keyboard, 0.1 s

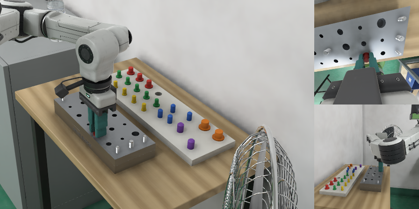R -113 699 974, 0 100 0, 59 0 -80, 18. Base. Camera 1560, 3 54 84, 100 -5 0

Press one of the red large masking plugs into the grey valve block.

> z11
